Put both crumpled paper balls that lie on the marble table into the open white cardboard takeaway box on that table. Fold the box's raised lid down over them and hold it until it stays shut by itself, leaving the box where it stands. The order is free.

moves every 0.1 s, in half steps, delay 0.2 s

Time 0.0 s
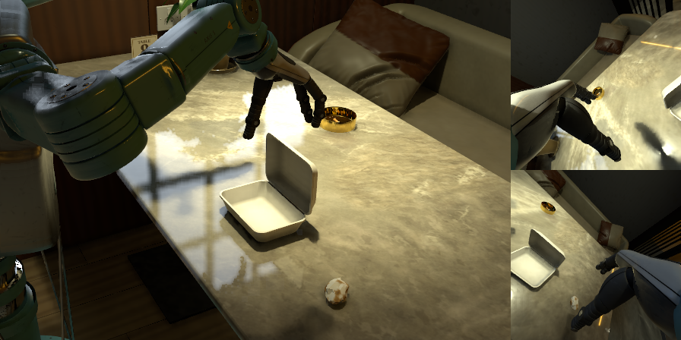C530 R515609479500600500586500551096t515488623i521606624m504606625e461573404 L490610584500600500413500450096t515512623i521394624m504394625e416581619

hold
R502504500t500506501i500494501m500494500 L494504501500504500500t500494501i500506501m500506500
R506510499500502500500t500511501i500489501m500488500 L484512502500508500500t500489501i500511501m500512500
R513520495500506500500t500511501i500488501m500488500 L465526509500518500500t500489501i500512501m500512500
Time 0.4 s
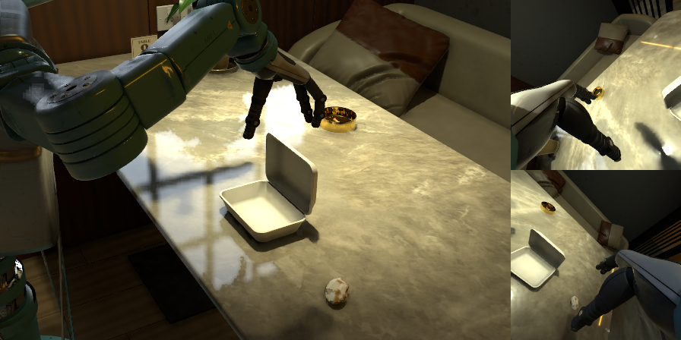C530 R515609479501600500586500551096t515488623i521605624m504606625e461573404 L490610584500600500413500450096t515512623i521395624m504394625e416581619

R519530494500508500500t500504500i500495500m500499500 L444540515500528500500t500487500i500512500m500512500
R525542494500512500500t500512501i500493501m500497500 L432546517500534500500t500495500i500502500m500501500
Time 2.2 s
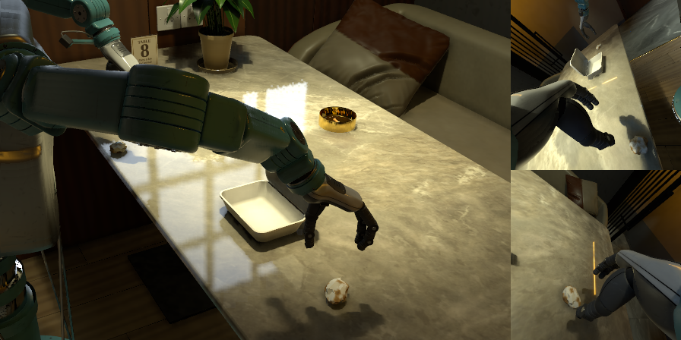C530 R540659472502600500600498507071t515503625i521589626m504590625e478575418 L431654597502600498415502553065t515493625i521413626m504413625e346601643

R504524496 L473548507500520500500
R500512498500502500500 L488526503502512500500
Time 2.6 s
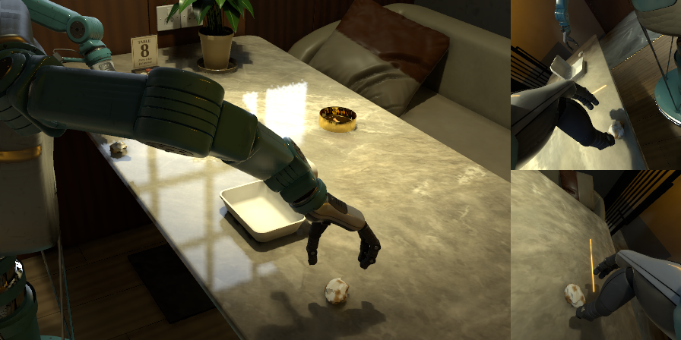C530 R542668471503600500600497501071t515503625i521589626m504590625e482578422 L421668599502600498428503570065t515493625i521413626m504413625e339602641

hold
R500502500 L500500500
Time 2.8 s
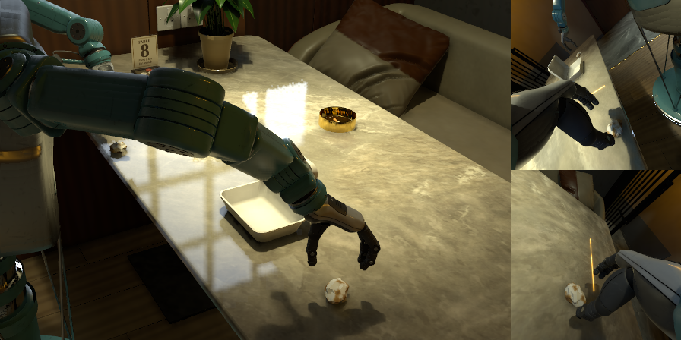C530 R542668471503600499600497501071t515503625i521589626m504590625e482578423 L421669600502600498429502570065t515493625i521413626m504413625e339602641

R500510500 L500510500
R500522502 L500522500
R500540504 L502540500
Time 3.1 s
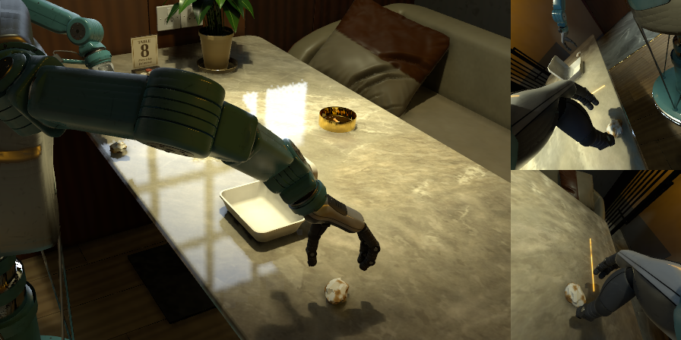C530 R542669471503600499600497501071t515503625i521589626m504590625e482578423 L421669600502600498429502570065t515493625i521413626m504413625e339602641

R498556504 L504554498
R498560504 L506558501
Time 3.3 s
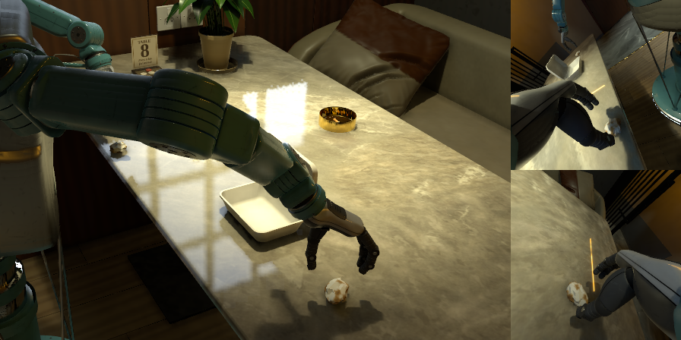C530 R542672471503600499600497501071t515503625i521589626m504590625e483579423 L421672600502600498429502570065t515493625i521413626m504413625e340603641

R500554502e519522528 L504552502
R500540500e516510526 L502540502
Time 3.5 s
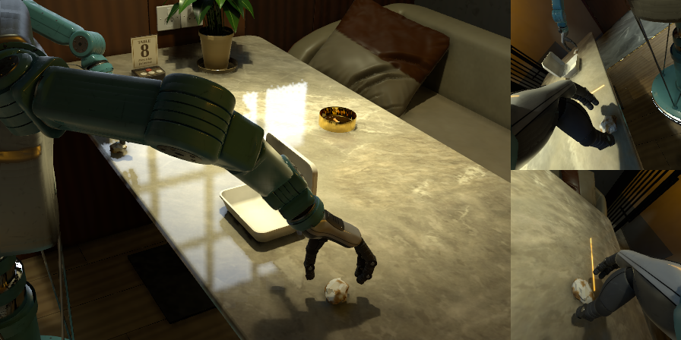C530 R542678471503600499600497501071t515503625i521589626m504590625e485581426 L422678599501600498429502570065t515493625i521413626m504413625e341605641

R500528500e510510517 L500528502
Re505506509 L498514500
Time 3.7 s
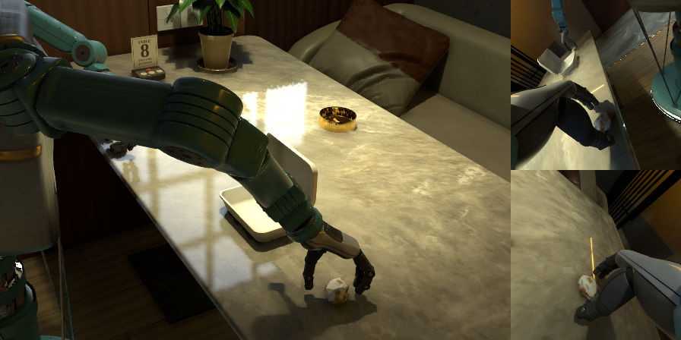C530 R542683471503600499600497501071t515503625i521589626m504590625e487584429 L422684600501600498429502570065t515493625i521413626m504413625e343608641

R500504500
hold
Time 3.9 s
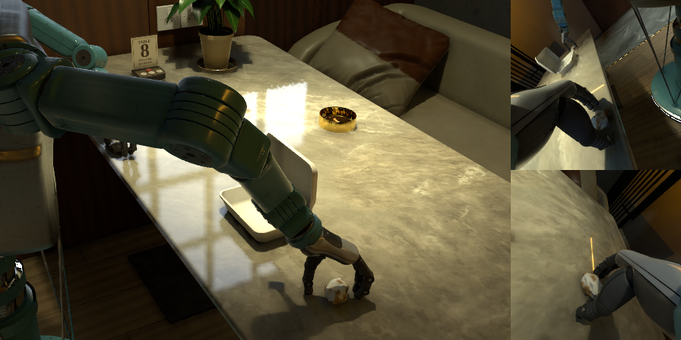C530 R542685472503600499600497501072t515503625i521589626m504590625e488585431 L422686600502600498429502570066t515494625i521413626m504413625e344609641

hold
Rt500501500i500499500m500497500 Lt500498500i500501500m500503500
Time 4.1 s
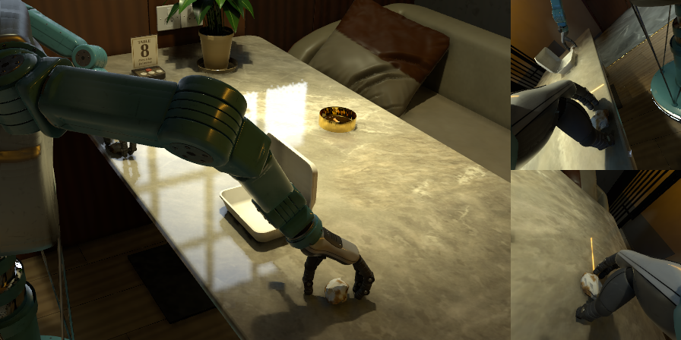C530 R542685471503600500600497501072t515503625i521589626m504590625e488585431 L422686600501600499429502570065t515493625i521413626m504413625e344609641

Rt500507500i500494500m500492500 Lt500492500i500507500m500508500
Rt500510500i500490500m500488500 Lt500489500i500510500m500512500
Rt500511500i500490500m500488500 Lt500489500i500511500m500512500
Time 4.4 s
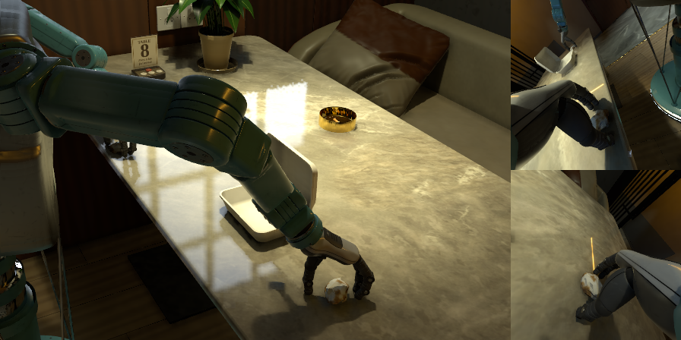C530 R542685471502600500600498501072t515503625i521589626m504590625e488585431 L422686600501600499429502570065t515493625i521413626m504413625e344609641

Rt501511500i500490500m500488500 Lt500489500i500512500m500512500
Rt501511500i500488500m500488500 Lt500489500i500513500m500512500
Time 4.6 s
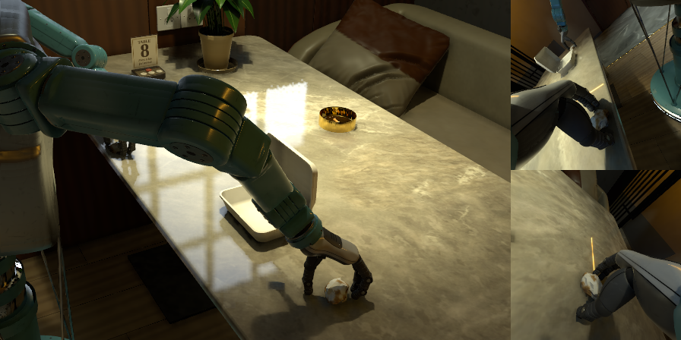C530 R542686472502600500600498501067t515504625i521586626m504586625e488585431 L422686600501600499429501570060t515492625i521417626m504417625e344609641

Rt501511500i500487500m500488500 Lt500489500i500513500m500512500
Rt500511500i500486500m500488500 Lt500488500i500512500m500511500
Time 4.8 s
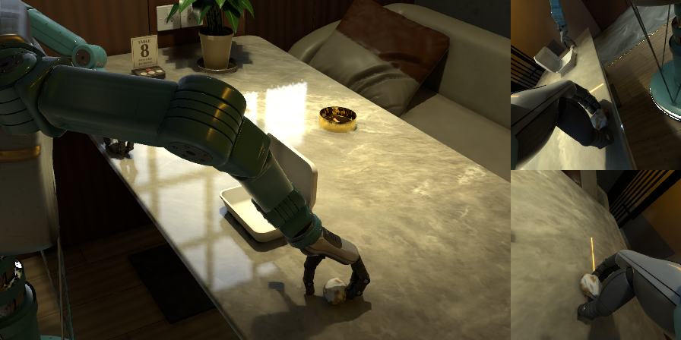C530 R542685472502600500600498501054t514508625i521578626m504576625e488584431 L422686600501600499429501570049t515491625i521425626m504427625e344609641

Rt500511500i500492500m500494500 Li500507500m500506500
Rt500501499i500497499m500499499 L502506498t500487499i500505499m500504499
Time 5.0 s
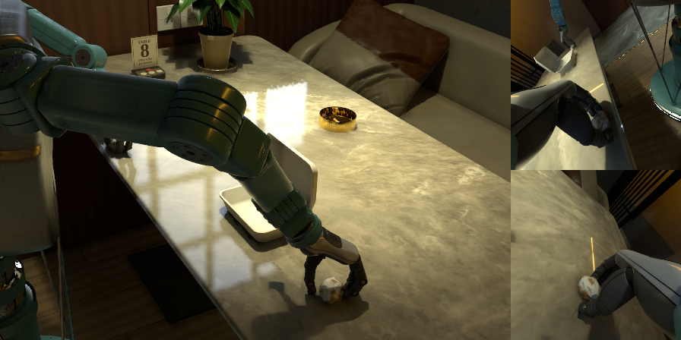C530 R542685472502600500600498501043t515511625i521570626m504569626e488584431 L422686600501600499429501570040t515489625i521434626m504434626e344609641

Rt501505499i500497498m500500499 Lt500496499m500501499
Rt501509499i500494498m500498499 Lt501493499i500505498m500502499
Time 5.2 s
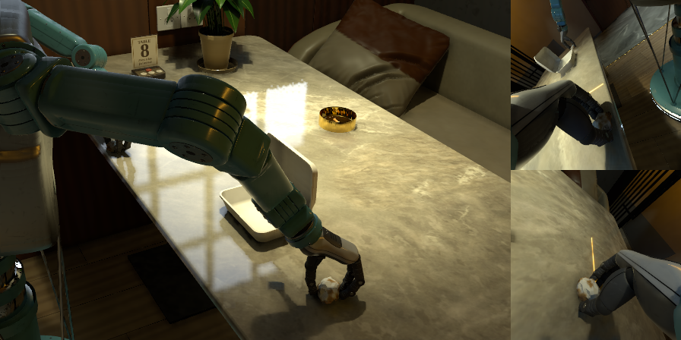C530 R542685472502600500600498501037t515512625i521565626m504564626e488584431 L422686600501600499429501570033t515488625i521439626m504440626e344609641

Ri500495498 Lt501490498i500507498m500503499
Rt501511499i500495499m500497499 Li500506498
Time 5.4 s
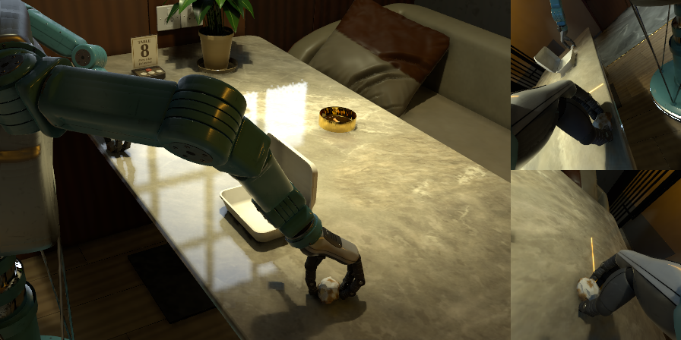C530 R542685472502600500600498501038t515512624i521564626m504564625e488585431 L422686600501600499429501570032t515487625i521440626m504441625e344609641

Lt501488499i499505499m500503500
hold
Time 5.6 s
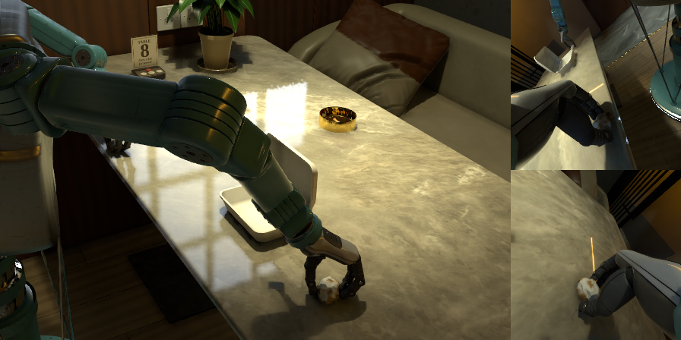C530 R542685472502600500600498501036t515512624i521563625m504563625e488585431 L422686600501600499429501570031t515488624i521442625m504442625e344609641

Rt501511499i499495499
Lt501487499i500505499m500502499
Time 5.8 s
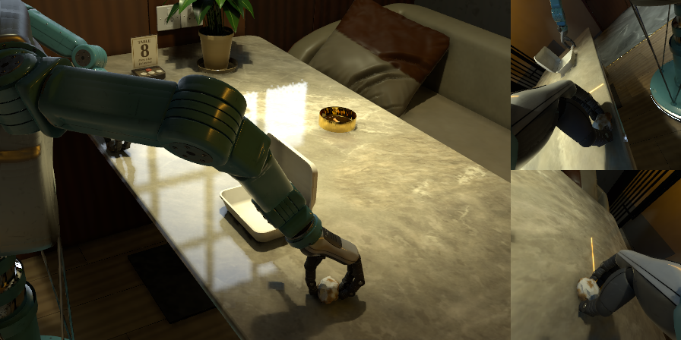C530 R542685472502600500600498501035t515512624i521563625m504563625e488585431 L422686600501600499429501570030t515488624i521443625m504442625e344609641

Rm500497499
hold
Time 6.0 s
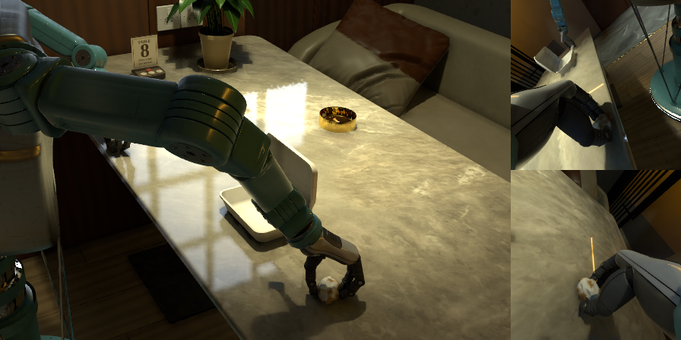C530 R542686472502600500600498501034t515513624i521562625m504563625e488585431 L422686600501600499429501570029t515488624i521443625m504443625e344609641

hold
hold
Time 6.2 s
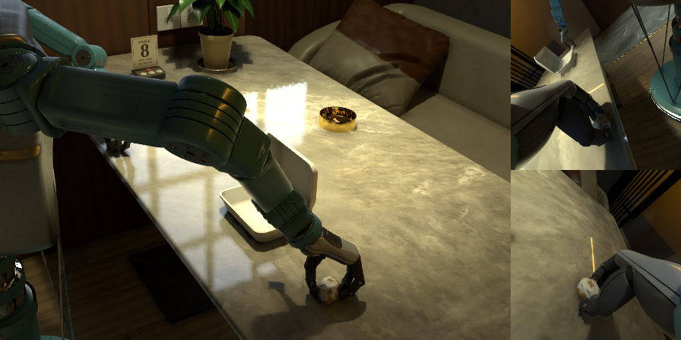C530 R542686472502600500600498501034t515513624i521562625m504563625e488585431 L422686600501600499429501570028t515487624i521444625m504444625e344609641

R500502500 L502502498t500487499m500503499
R500488500 L502494496
R500470500 L502482496
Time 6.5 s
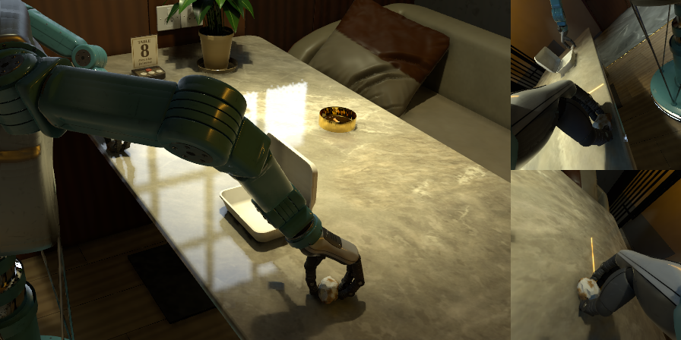C530 R542686472502600500600498501033t515514624i521561625m504562625e488585431 L422686600501600499429501570028t515487624i521444625m504444625e344609641

R496452504500490498500t500510499i500495499m500497500 L502460498500498498500i500506498
R493442507500478500500 L504444496502496498500
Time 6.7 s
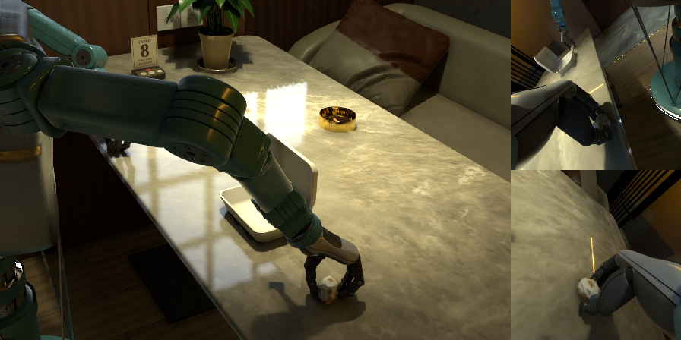C530 R542685471502600499600498501032t515514624i521561625m504562625e488584431 L422686600501600499429501570027t515485624i521444626m504444625e344609641

R490438515500468500500 L513432487504492498500
R488440521500464500500 L526428478504490496500
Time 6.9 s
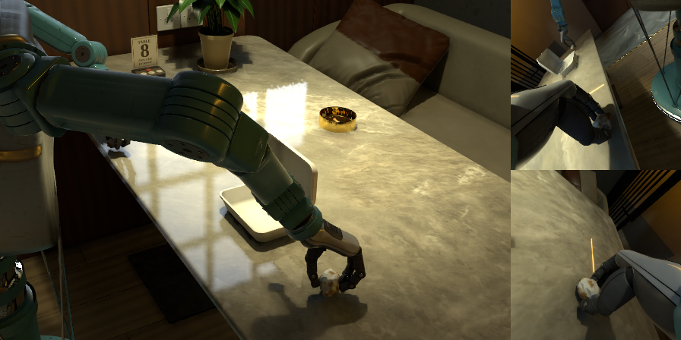C530 R542680472503600500600497504031t515515624i521562625m504562625e486581428 L422682600502600499429502570026t515484624i521443626m504443625e343607641

R477452528500462502500 L540440466506488497500e535496510
R471464533498462502500e489458505 L551460453506486497500
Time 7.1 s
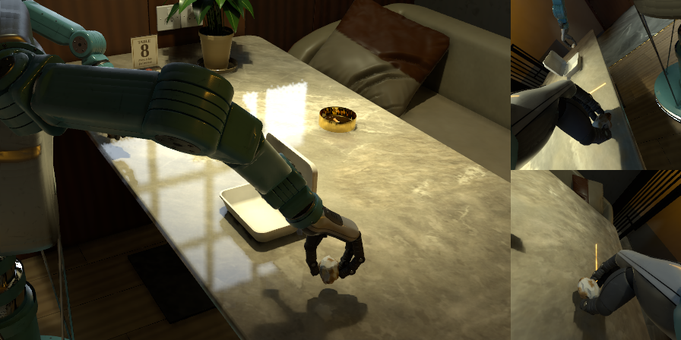C530 R541673473503600500599497515031t515516624i521561625m504562625e483577425 L423674599502600500427501568025t515484624i522444626m504443625e342605641

R470478537498462502500 L558480445506486497500
R468488537500464502500 L560492442506486497500
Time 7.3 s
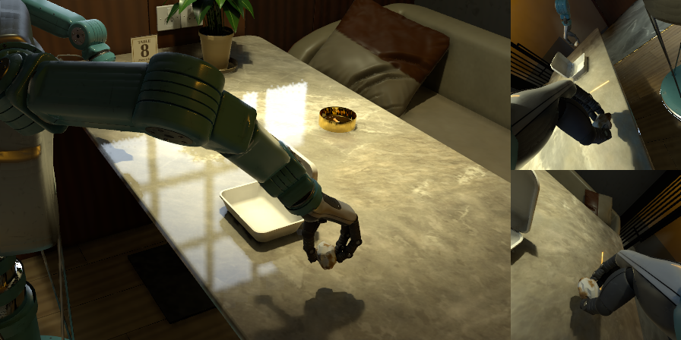C530 R539668475503600500597497525031t515516624i521561625m504562625e481573424 L426669597503600502425501566025t515484624i522444626m504444625e345605642

R466496541500464502500 L564498440506486497500t501490499i499506498m500504498
R465502545500462500500 L570502441506488497500
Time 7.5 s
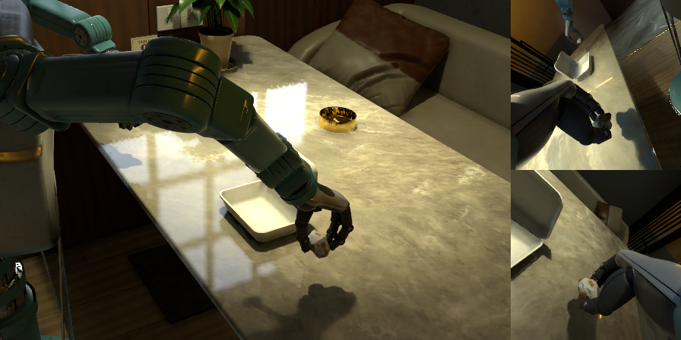C530 R535665480503600500591498542030t515516624i521561625m504562625e481569425 L434665590504600506421500561025t515484624i522444626m504444625e354608643

R463504551500462500500t499508499 L570502443507488495500
R461502552500462502500 L566500444507488495500
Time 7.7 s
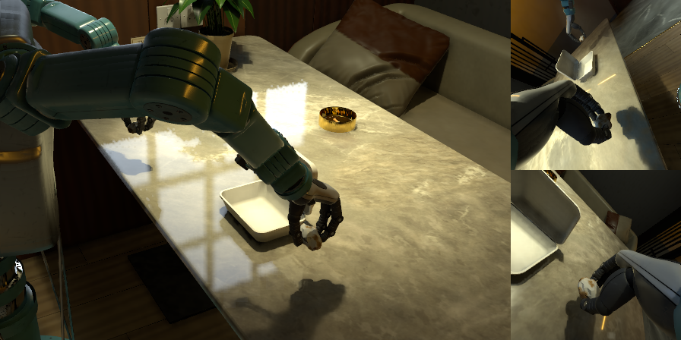C530 R531664484502600500584498554030t515516624i521561625m504562625e481568426 L441665583505600508418499557025t515483624i522444626m504444625e364612642

R460500554500462502500 L564498444506488497500
R462500557500464502500 L566498444506488497500e595518451
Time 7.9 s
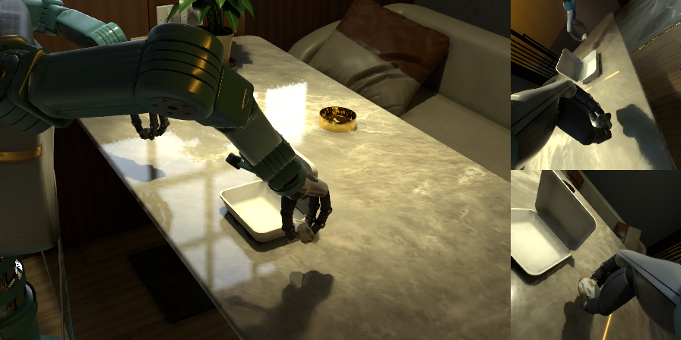C530 R528665489502600500576498565030t515516624i521561625m504562625e482567428 L448665577506599511415499553024t515483624i521444625m504444625e376617639

R466502557500464502500 L568498442507488495500
R468502559500462500500 L566498442507488495500
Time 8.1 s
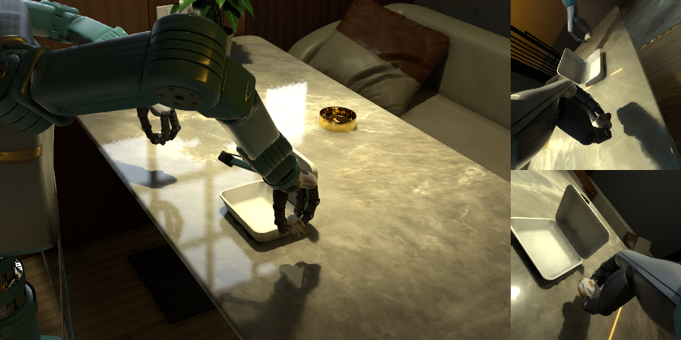C530 R523664495502600500566499575030t514516624i521561625m504562625e483565432 L455665572506599514413499549024t515483624i521444625m504444625e386620635

R472502562500462500500 L564500442506488497500
R476502560500464502500 L562500442506488497500
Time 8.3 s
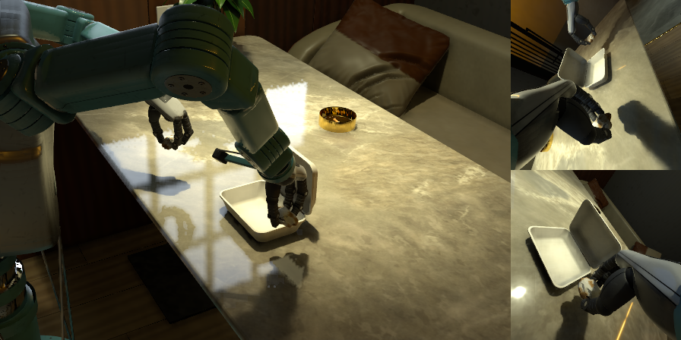C530 R520665501501600500555499584030t514516624i521561625m504562625e485564437 L463665566507598516411499545024t515483624i521444625m504444625e396622629

R480500560500464502500 L560498446507490495500
R482500559502466502500 L555498451507490495500
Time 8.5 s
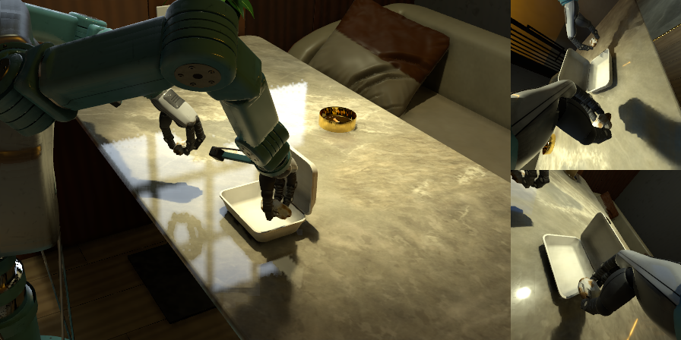C530 R516665508501600500542500591030t514516624i521561625m504562625e487563443 L470665560507598519409499541024t515483624i521444625m504444625e405623622

R488498545502474500500 L540498464e541492454
R491498529500484500500 L524498476502496498500
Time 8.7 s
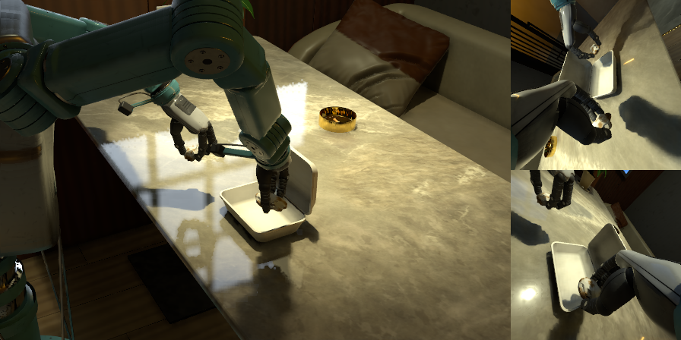C530 R515665513501600500533500594030t514516624i521561625m504562625e488561451 L475664555507597521407499538024t515483624i521444625m504444625e412624615

R496500516500492500500 L511500489
L502500496
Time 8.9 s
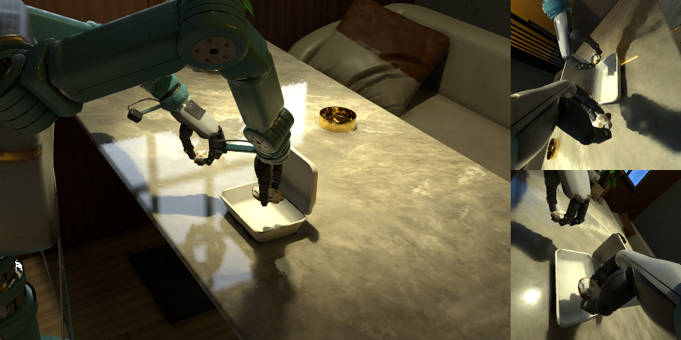C530 R513665519500600500520500598030t514516624i521561625m504562625e489561456 L481664550508597524406499534024t515483624i521444625m504444625e417623609

hold
Rm500496498
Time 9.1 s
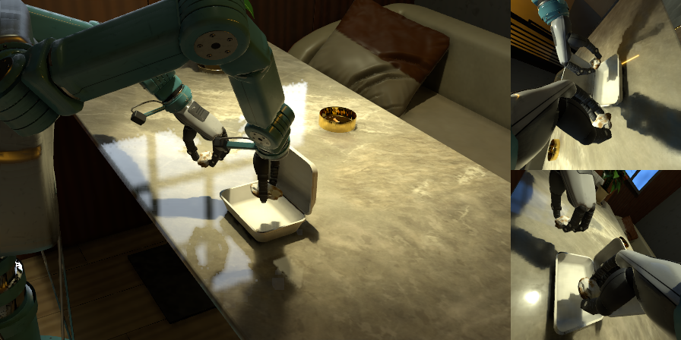C530 R512665521500600500516500599030t514516624i521561625m504562625e489561459 L483664548508597524406499533024t515483624i521444625m504444625e418623608

hold
R498512498
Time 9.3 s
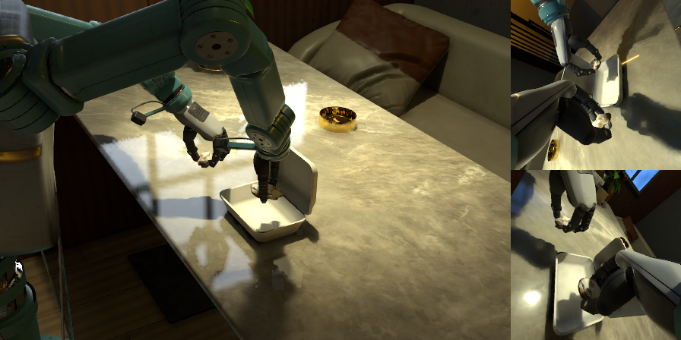C530 R512665521500600500516500599030t514516624i521561625m504562625e489561459 L483664548508597524406500533024t515483624i521444625m504444625e418623607

R498526498
R496546498
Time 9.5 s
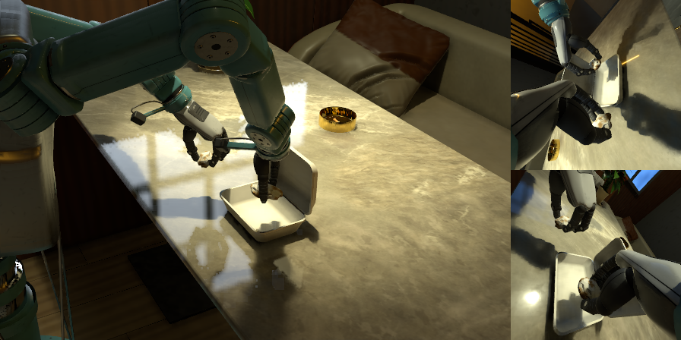C530 R512665521500600500516500599029t514516624i521560625m504561625e489561459 L482664548508597524406500533024t515483624i521444625m504444625e418623608

R494560497
R497562494
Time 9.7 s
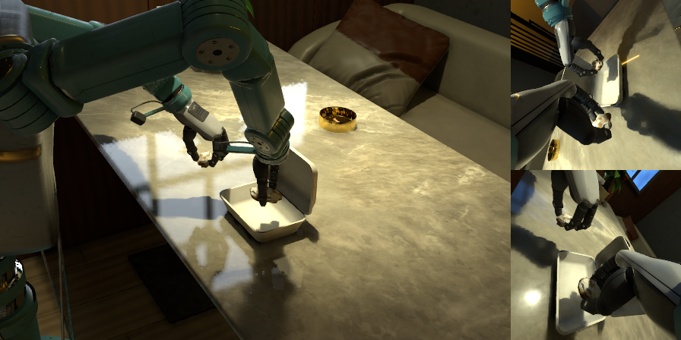C530 R512667521500600500516500599029t514516624i521560625m504561625e490563458 L482664548508597524406500533024t515483624i521444625m504444625e418623608

R499554494
R498542498
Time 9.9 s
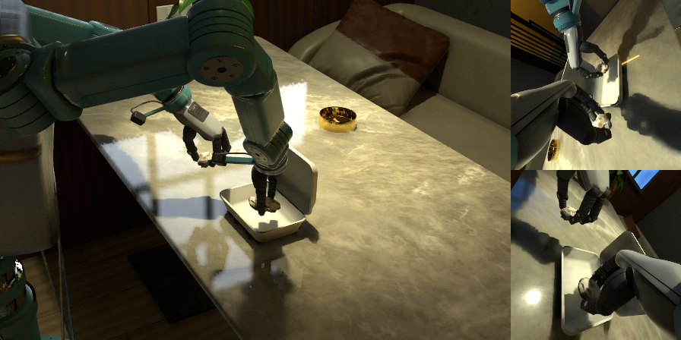C530 R511674521500600500516500599029t514516624i521560625m504561625e492570457 L482664548508597524406500533024t515483624i521444625m504444625e418623608

R500530502
R502516502
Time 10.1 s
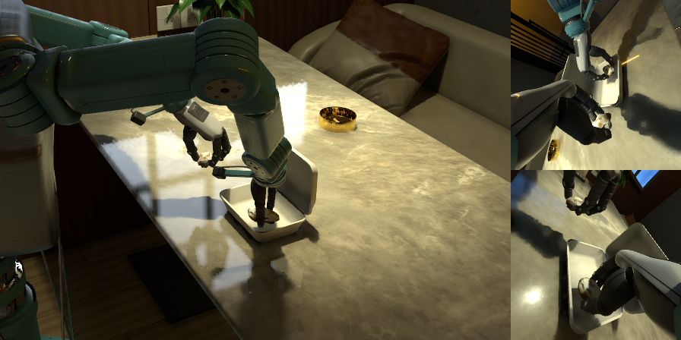C530 R511679520500600500516500599029t514516624i521560625m504561625e494575455 L482664548508597524406500533024t515483624i521444625m504444625e418623608

R500504500
hold
